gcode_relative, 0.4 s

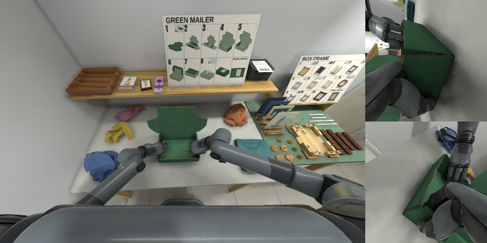R 401 -91 45, 18 -12 -98, 1 99 -12, 7, tips 16 37 122, 25 60 124, 6 61 124, -14 61 121. L 455 141 27, 70 0 -71, -6 100 -5, 9, tips 18 -39 123, 25 -63 124, 6 -65 124, -14 -64 121. Base. Head 0 53. Camera 122 -2 715, 60 0 -80, 0 -100 0

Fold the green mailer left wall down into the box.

T1 G91 G1 X0.0 Y0.0 Z0.0 A0.0 B0.0 C0.0 S13.8
T1 M100 (thumb) -0.3 -5.1 0.6
T1 M100 (index) 0.2 4.2 0.3
T1 M100 (middle) 0.0 3.8 0.0
T1 M100 (ring) -0.1 4.7 0.2
T2 G91 G1 X0.0 Y0.0 Z0.0 A0.0 B0.0 C0.0 S24.8
T2 M100 (thumb) -0.6 11.0 1.5
T2 M100 (index) 0.0 -1.6 0.5
T2 M100 (middle) 0.0 -1.1 0.5
T2 M100 (ring) -0.1 -2.6 0.1
